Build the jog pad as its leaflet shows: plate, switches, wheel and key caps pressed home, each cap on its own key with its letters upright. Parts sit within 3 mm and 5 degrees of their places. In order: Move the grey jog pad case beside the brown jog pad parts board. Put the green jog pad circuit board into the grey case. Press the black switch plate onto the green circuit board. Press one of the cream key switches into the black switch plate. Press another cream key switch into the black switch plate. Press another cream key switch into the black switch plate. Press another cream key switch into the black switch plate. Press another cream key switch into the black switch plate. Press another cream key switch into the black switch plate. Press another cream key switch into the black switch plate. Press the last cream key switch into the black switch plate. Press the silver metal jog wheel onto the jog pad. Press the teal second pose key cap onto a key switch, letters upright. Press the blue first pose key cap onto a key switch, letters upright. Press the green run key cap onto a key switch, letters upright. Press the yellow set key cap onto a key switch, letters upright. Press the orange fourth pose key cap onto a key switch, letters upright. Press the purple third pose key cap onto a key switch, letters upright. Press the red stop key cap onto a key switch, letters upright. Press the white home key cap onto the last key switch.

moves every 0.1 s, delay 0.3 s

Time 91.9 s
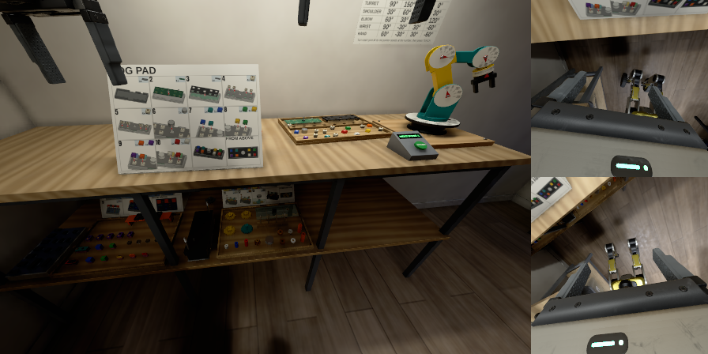C534 R528493316500600500599500483110e554469256 L431510331500600500599500483110e404482270 E510535

hold
R500499500 L500499500
R500495500e500495500 L500495500e500495500
R500489500e500488500 L500489500e500488500
R500483500e500482499 L500483500e499483500
R500479500e500480500 L500479500e500480500
R500475500e499480502 L500475500e502477500
R500474500e498480503 L500474500e503477500
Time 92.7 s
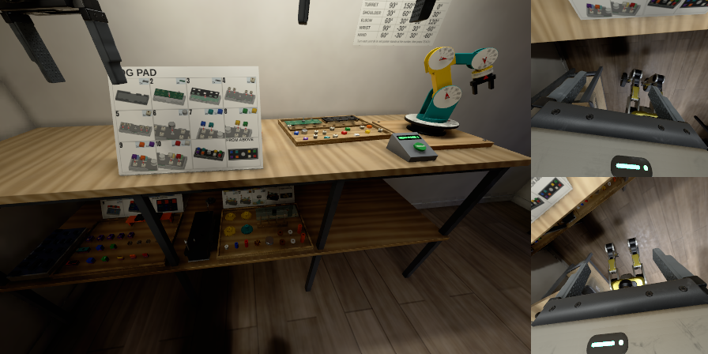C534 R528493316500600500599500483110e554469256 L431510331500600500599500483110e404482270 E510535

R500477500e499480501 L500477500e501478500
R500479500e500479500 L500479500e500479500
R500479500e500479500 L500479500e500479500
R500478500e500479500 L500478500e500479500
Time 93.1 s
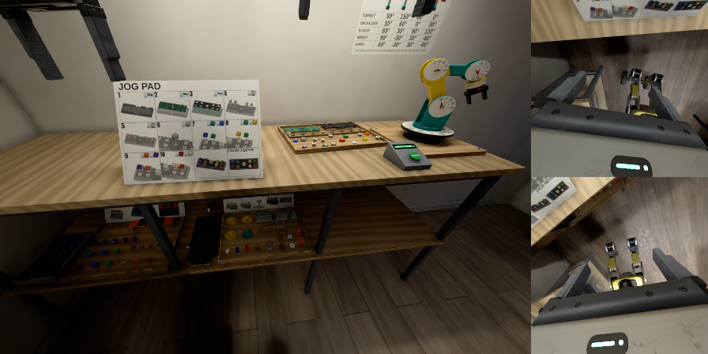C534 R528491316500600500599500483110e553468257 L431508331500600500599500483110e405480270 E510535

R500480500e500479500 L500480500e499479500
R500480500e500479500 L500480500e500479500
R500480500e500479500 L500480500e500480500
R500479500e500479500 L500479500e500479500
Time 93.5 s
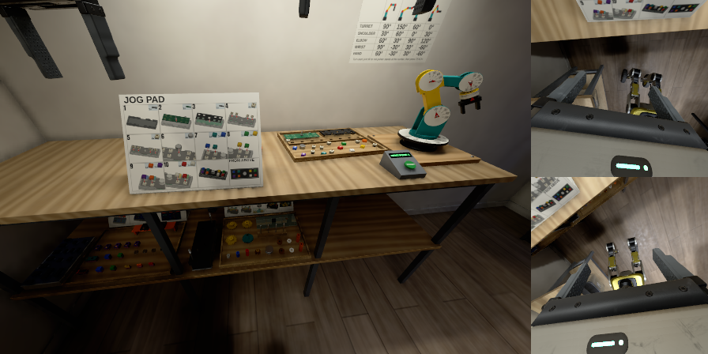C534 R528491316500600500598500483110e553468257 L431508331500600500599500483110e405480270 E510535

R500479500e500479500 L500479500e500479500
R500478500e500479500 L500479500e500479500
R500479500e500479500 L500479500e500479500
R500480500e500479500 L500480500e500479500
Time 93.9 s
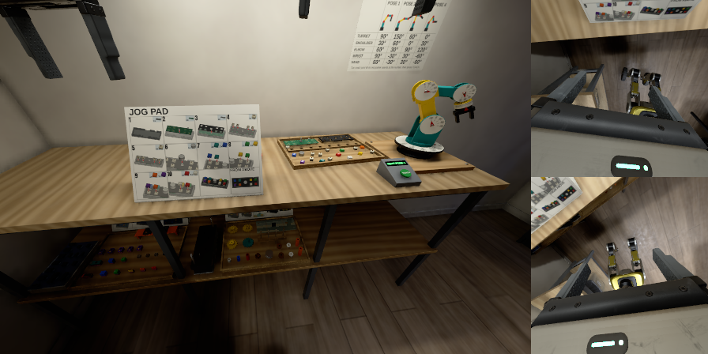C534 R528492316500600500599500483110e553469257 L431508331500600500599500483110e405481270 E510535

R500480500e500479500 L500480500e500480500
R500480500e500479500 L500480500e499480500
R500479500e500479500 L500479500e500479500
R500480500e501479500 L500480500e500479500
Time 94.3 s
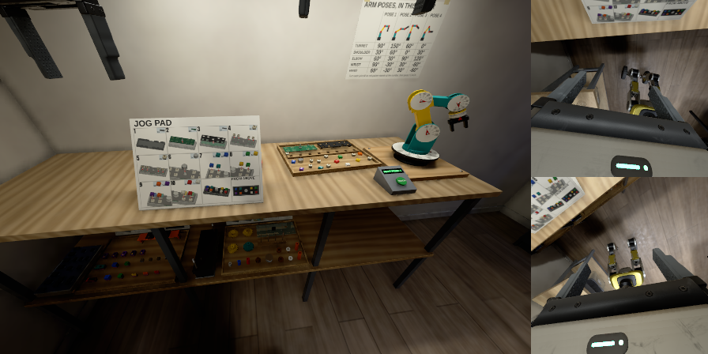C534 R528492316500600500599500483110e553469257 L431508331500600500599500483110e405481270 E510535

R500482500e501478499 L500482500e499480500
R500487500e502478497 L500487500e497483500
R500492500e502486497 L500493500e497489500
hold
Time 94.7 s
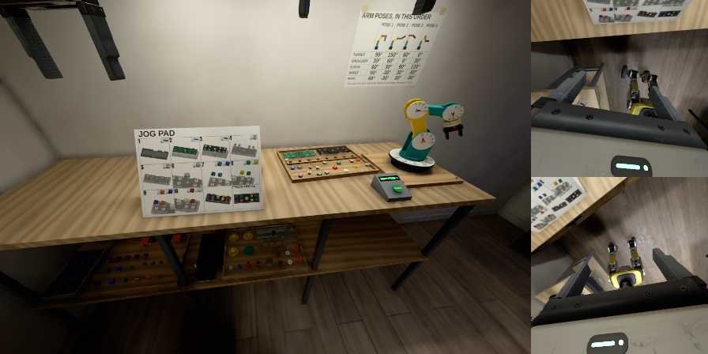C534 R528492316500600500598500483110e553469257 L431508331500600500599500483110e405481270 E510535

hold
hold
R500500500
L500499500
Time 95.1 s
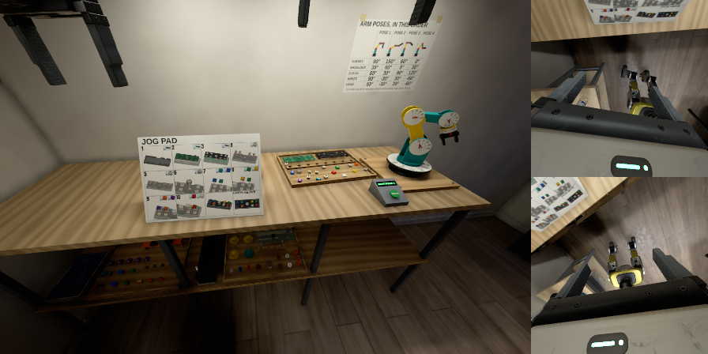C534 R528493316500600500598500483110e554469256 L431511331500600500599500483110e404482270 E510535

B502500503
B508500511
B517500524
R499500502 L499501501 B527501538
B536502550
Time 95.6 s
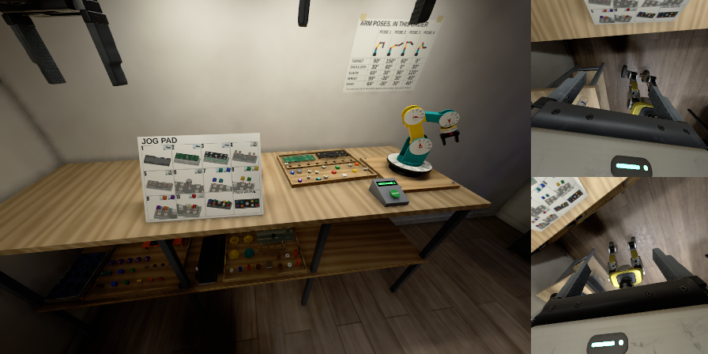C534 R528493316500600500599500483110e554469257 L431510331500600500599500483110e404482270 E510535

R498501502 B543502560
L499500501 B549503568
B552503573
B554504576
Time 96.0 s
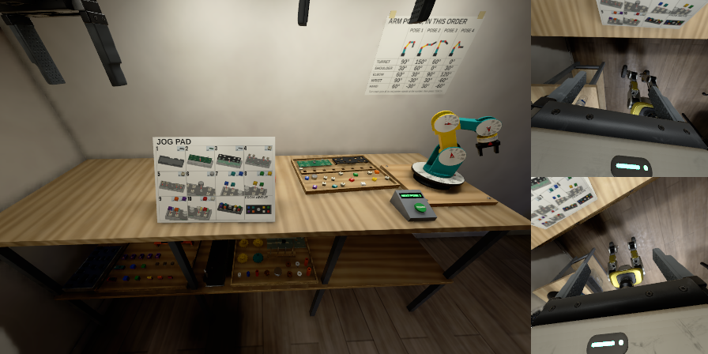C534 R528493316500600500598500483110e553469260 L431510331500600500599500483110e403482270 E510535

L499500500 B554504576
B552504574
B549503569
B543503561
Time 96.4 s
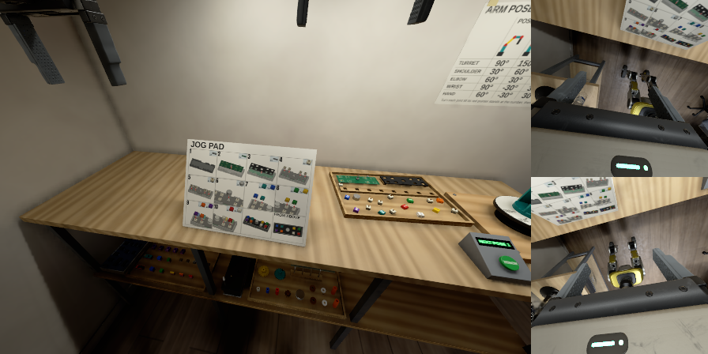C534 R528493316500600500599500483110e554469256 L430510331500600500599500483110e403482269 E510535

B536502552
B528501540
R500499498 L500499499 B519500527
B509500513
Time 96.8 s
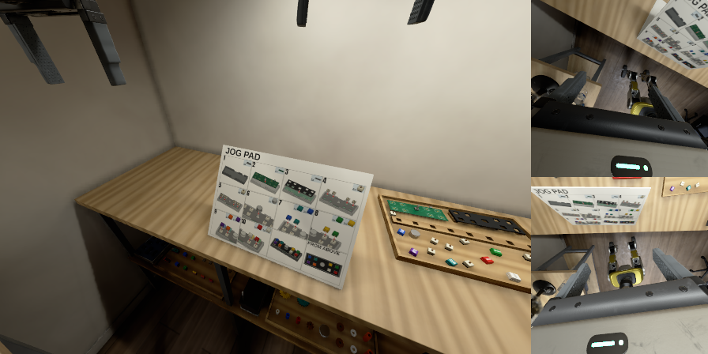C534 R528494316500600500599500483110e553469259 L430510331500600500599500483110e403482269 E510535

R502499498 L502500499 B502500501
B500500491
B500500483
B500500476
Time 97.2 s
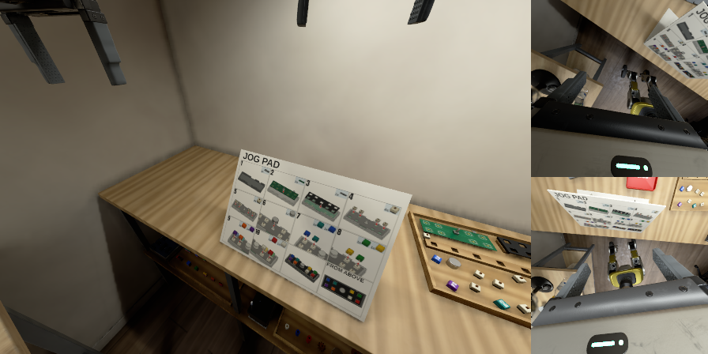C534 R528494316500600500598500483110e554469256 L430510331500600500599500483110e404482269 E510535

B500500469
L500499500 B500500461
L501499500 B500500454
B501500448
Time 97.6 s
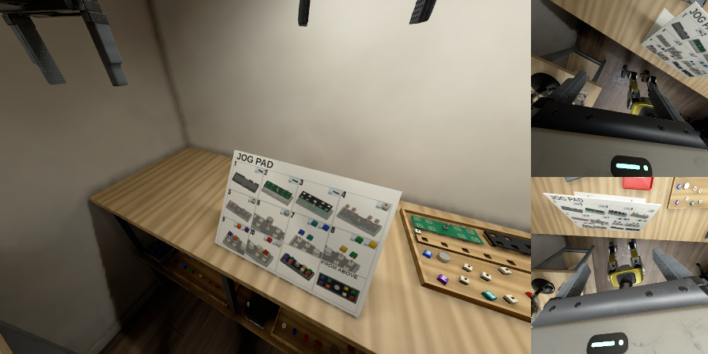C534 R528493316500600500598500483110e554469255 L431510331500600500599500483110e405482271 E510535

R501500500 B501500442
R501500500 B500500436
L501500500 B500500431
B500500427
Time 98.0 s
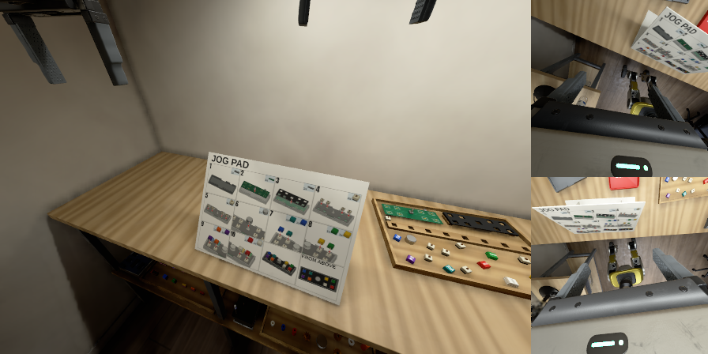C534 R528493316500600500598500483110e555469255 L431510331500600500599500483110e405482272 E510535

B500500423
L500500501 B500500420
B500500417
B500500416
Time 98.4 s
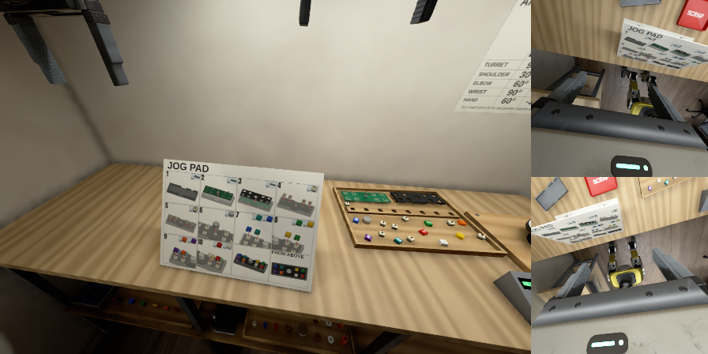C534 R528493316500600500598500483110e554469256 L431510331500600500599500483110e404482270 E510535

R501500500 B500500415
B500500415
B500500415
B500500416
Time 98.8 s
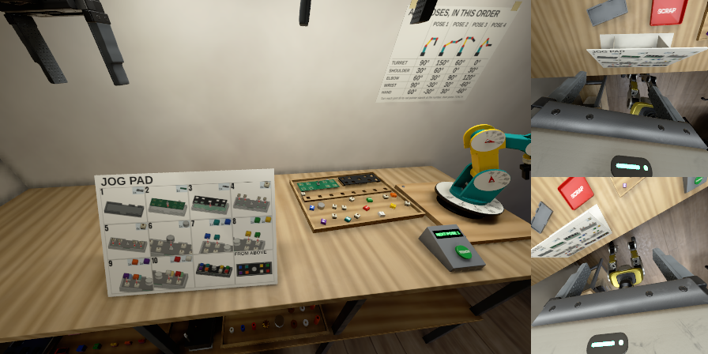C534 R528493316500600500598500483110e554469256 L431510332500600500599500483110e404482270 E510535

B500500418
B500500421
B500500425
B500500429
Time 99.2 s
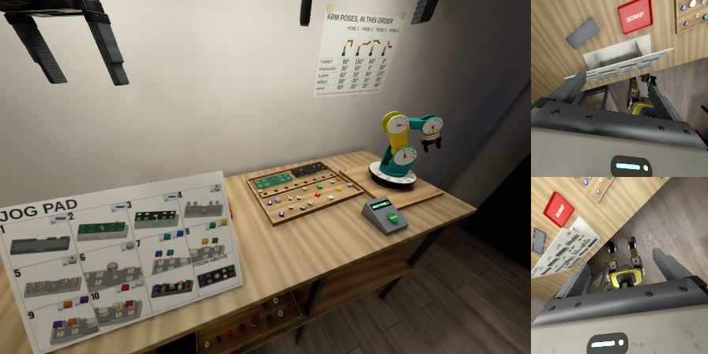C534 R529493316500600500598500483110e555469254 L431510332500600500599500483110e406482273 E510535

B500500433
R499500500 B500500438
B500500444
B500500451
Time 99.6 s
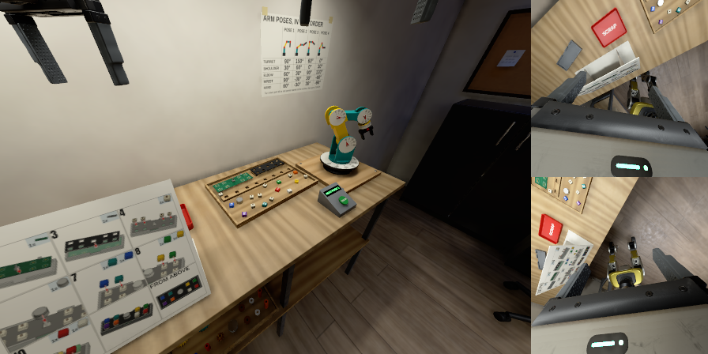C534 R528493316500600500598500483110e555469255 L431510332500600500599500483110e406482272 E510535

L499500499 B500500457
B500500464
B500500472
R499500500 L499500500 B500500480
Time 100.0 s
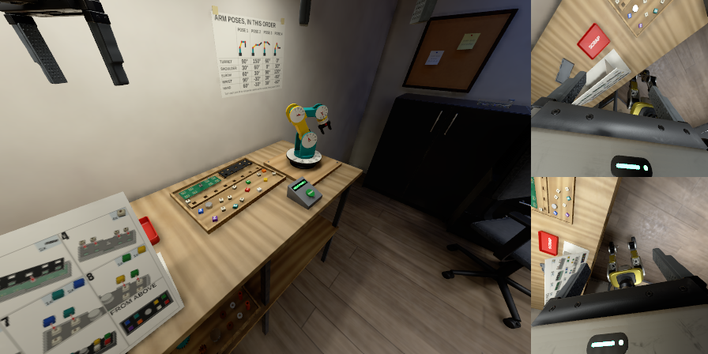C534 R528493316500600500598500483110e555469255 L431510332500600500599500483110e405482271 E510535

B500500487
hold
L499500500
hold
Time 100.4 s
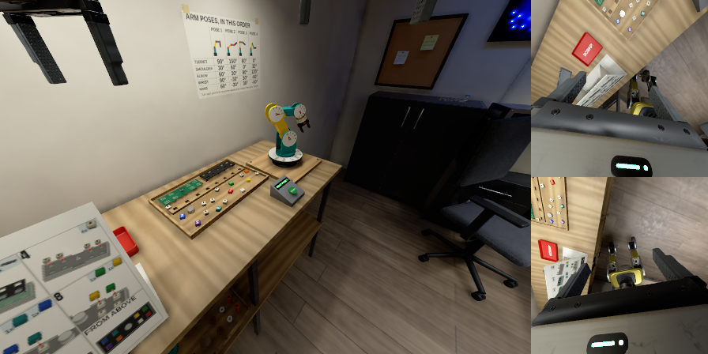C534 R528493316500600500598500483110e554469256 L431510331500600500599500483110e404482270 E510535

hold
R500500500
hold
hold
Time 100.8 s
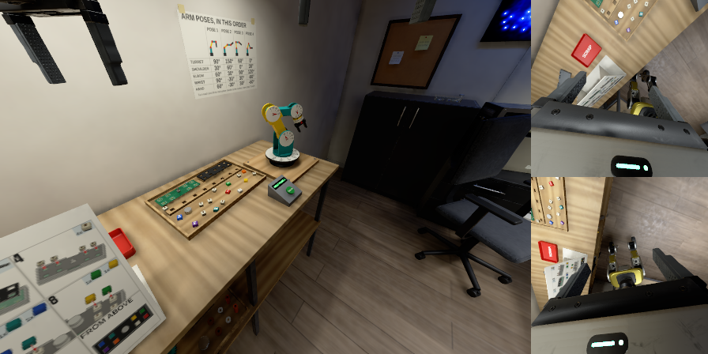C534 R528493316500600500598500483110e554469256 L431510331500600500599500483110e404482270 E510535

hold
L498501500
L495502501
L492504502500501500500e499499497
L488505502500502500500e500497495
L485506502500502500500e499498494
L481508502500502500500e498499494
L477510502500502500500e497499492
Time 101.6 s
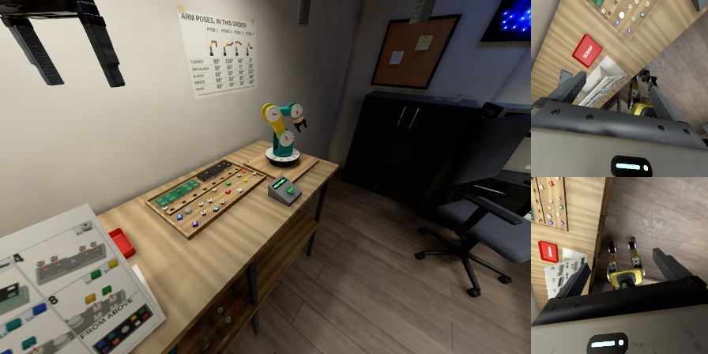C534 R528493316500600500599500483110e554469256 L429511332500600500598500482110e404482269 E510535

L473511501500502500500e497498491
L469512500500503500500e496498490
L466513498500503500500e496499489
L462514496500503500500e496499488
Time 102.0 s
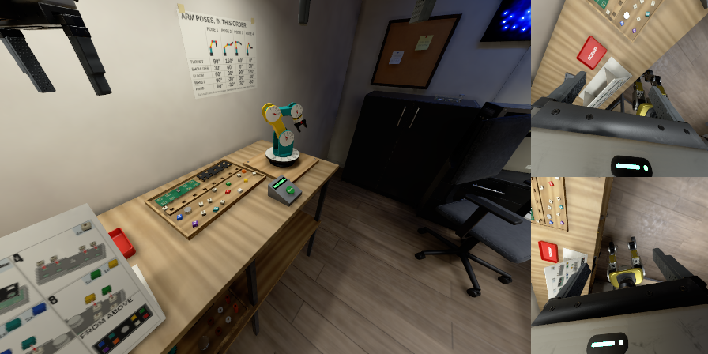C534 R528493316500600500598500483110e554469256 L419515333500600500598500479110e402481265 E510535

L458515493500503500500e495499487
L455516491501503500500e495499486
L453518487501503500500e495500485
L451519483501503500500e495501484
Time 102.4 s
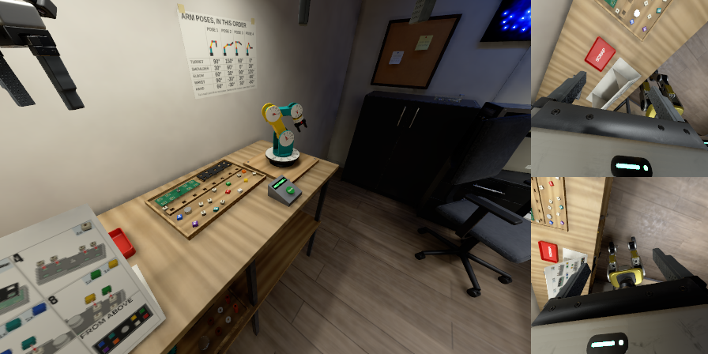C534 R528493316500600500598500483110e554469256 L404521332501600500597499474110e400481260 E510535

L450519479501502500500e494501484
L450520476501502500500e494501484
L450521472501503501500e495501484
L451522468500503501500e495503483
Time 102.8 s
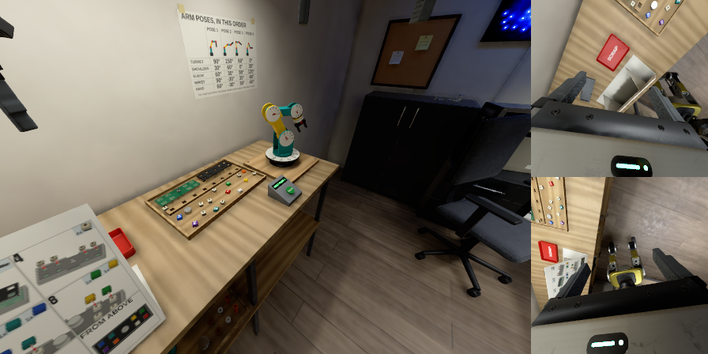C534 R528493316500600500598500483110e554469256 L384528325502600501595499470110e398481254 E510535

L454522464500503501500e495503483
L456522462500502501500e496503483
L459522460500502501500e496503484
L463522459500502501500e496504485
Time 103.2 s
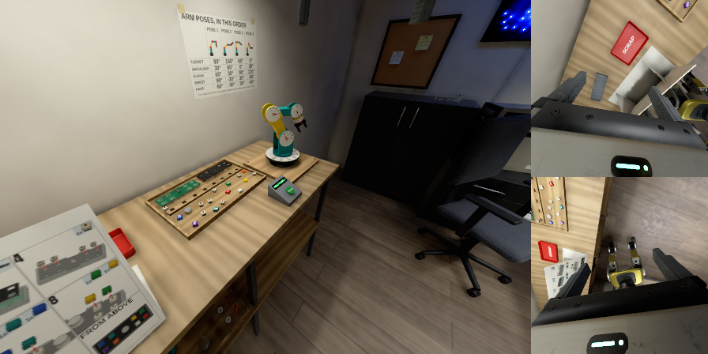C534 R528493316500600500598500483110e554469256 L363538313502600502594499466110e395483247 E510535

L467522458500502501500e497504485
L471521459499502501500e497504487
L475520460499502501500e497503488
L478519463499502501500e497503489
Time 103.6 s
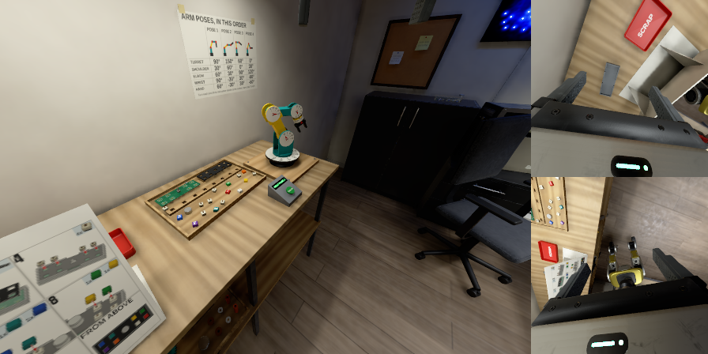C534 R528493316500600500598500483110e554469256 L348546298501600503593500464110e393484242 E510535

L482516466499502501500e498504490
L486514469498502501500e498504492
L489512473e499503493
L492510479499501500500e499502495
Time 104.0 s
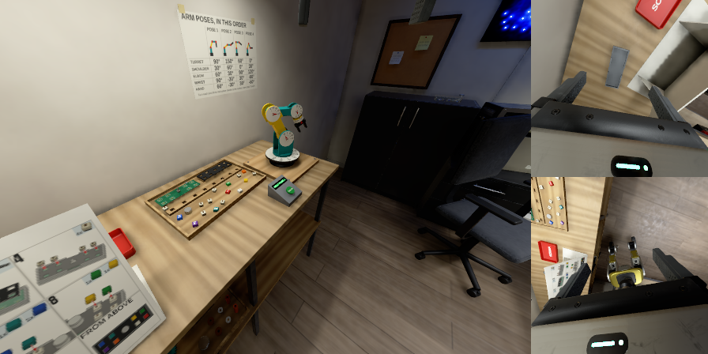C534 R528494316500600500599500483110e554469256 L336556279501600502592500460110e392487235 E510535

L494508484499501500500e499501496
L496505489e499501498
L498503495
hold
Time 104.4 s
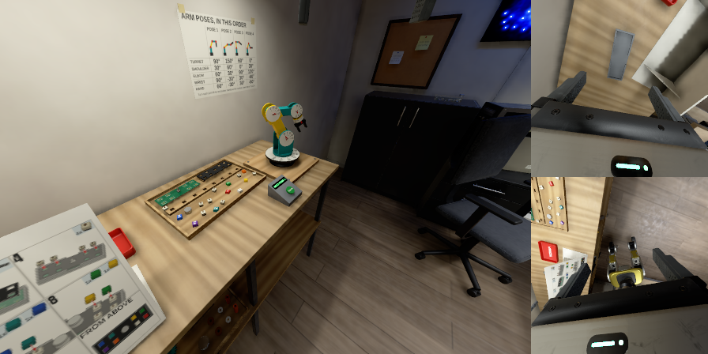C534 R528493316500600500599500483110e554469256 L332561269500600501591500458110e391487232 E510535

hold
L500504500500500500471
L501510500e496505495
L501520500e492512490
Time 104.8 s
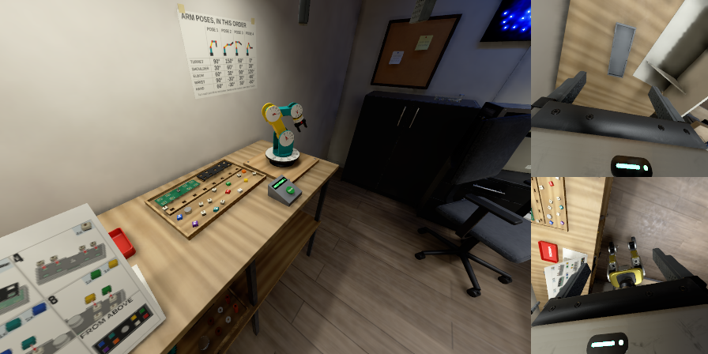C534 R528493316500600500598500483110e554469256 L331562267500600500591500458110e391488232 E510535

L500529501e489518489
L500541501e487520494
L500550501e487520501
L501555501e486521507
